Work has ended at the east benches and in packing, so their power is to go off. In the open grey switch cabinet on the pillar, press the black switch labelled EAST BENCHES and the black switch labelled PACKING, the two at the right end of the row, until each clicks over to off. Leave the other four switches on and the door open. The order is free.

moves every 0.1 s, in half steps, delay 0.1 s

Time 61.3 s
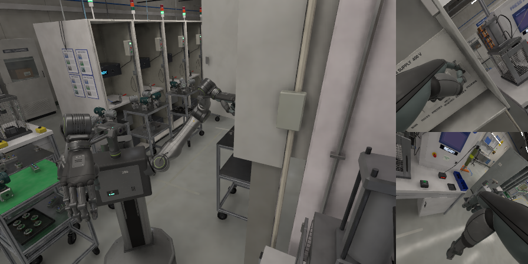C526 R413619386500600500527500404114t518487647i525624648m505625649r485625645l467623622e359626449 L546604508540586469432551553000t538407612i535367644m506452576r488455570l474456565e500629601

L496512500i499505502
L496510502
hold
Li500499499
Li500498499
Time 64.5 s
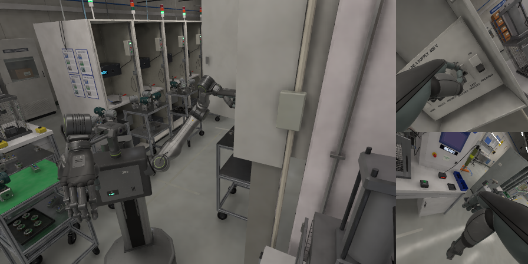C526 R413619386500600500527500404114t518487647i525624648m505625649r485625645l467623622e359626449 L552601519544587477423550540000t538407612i534369644m506452576r488455570l474456565e498628602

L496512500
L496512502
L496512502i500503501
L497512504
L499512503i500505502
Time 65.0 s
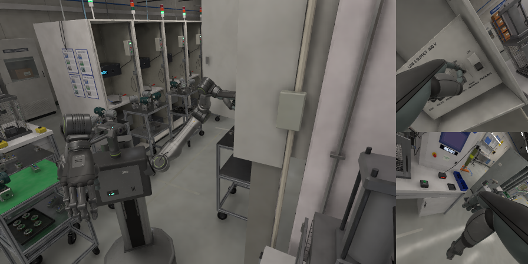C526 R413619386500600500527500404114t518487647i525624648m505625649r485625645l467623622e359626449 L551603519545586477423550540000t538407612i534366643m506452576r488455570l474456565e502632602

L499512503i500505502
L498512501i500505502
L498510501
L496504502500500500500
Li500499499
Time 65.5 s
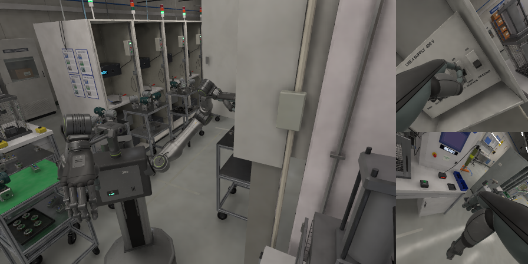C526 R413619386500600500527500404114t518487647i525624648m505625649r485625645l467623622e359626449 L552606519544587477423550540000t538407612i534372645m506452576r488455570l474456565e505634601

R493498504 Li500498499
hold
Li500498500
hold
L494496505
L488492511
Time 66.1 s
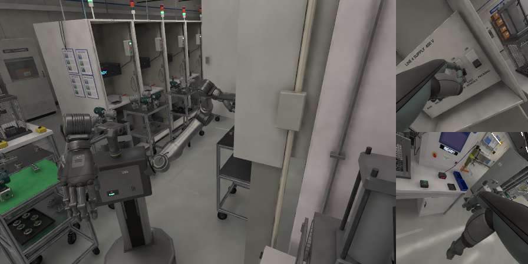C526 R413619386500600500527500404114t518487647i525624648m505625649r485625645l467623622e359626449 L552606519544587477423550540000t538407612i534369645m506452576r488455570l474456565e505635601

L475486517500502500500
L461480525
L444476531499504498500
L433474537
L425478543499506498500
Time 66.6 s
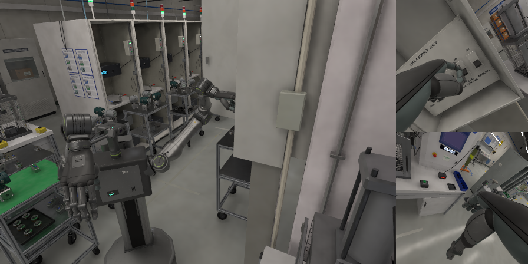C526 R413619386500600500527500404114t518487647i525624648m505625649r485625645l467623622e359626449 L546603523544586476424550541000t538407612i534369645m506452576r488455570l474456565e500633605

L420480550499506498500
L418486554497506499500
L414490556497506499500
L416494555499506498500
L417496552499506498500
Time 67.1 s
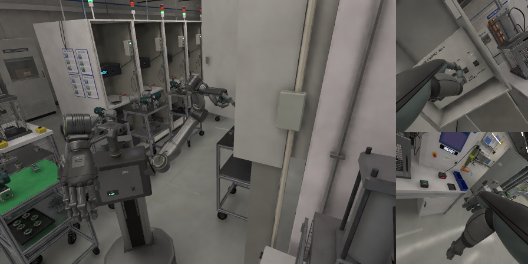C526 R413619386500600500527500404114t518487647i525624648m505625649r485625645l467623622e359626449 L530600532545585473427552543000t538407612i534369645m506452576r488455570l474456565e494633614

L426498548500506500500
L434500541
L450500530500504500500
L465498523
hold
